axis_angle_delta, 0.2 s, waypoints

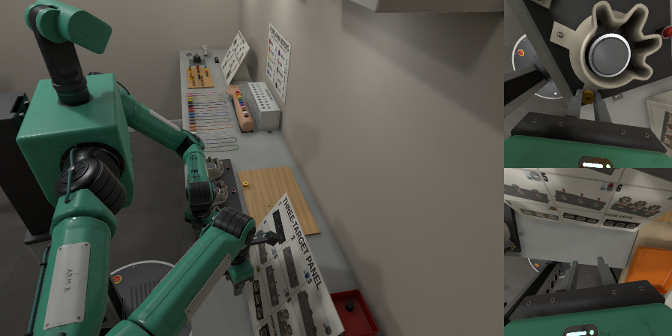R 339 -425 197, 0 0 -100, 15 -99 0, 36. L 325 -111 19, 0 0 -100, 75 -66 0, 22. Base. Camera 215 -825 900, 29 73 -62, 94 -34 3

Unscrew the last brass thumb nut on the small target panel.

right position: 0.0 0.0 0.1; rotation: -0.72 0.65 0.24 0.1; gripper: 3.7
left position: 0.0 0.1 0.0; rotation: 0.15 0.23 -0.96 0.4; gripper: 3.2
base: 0.0 0.0 0.0
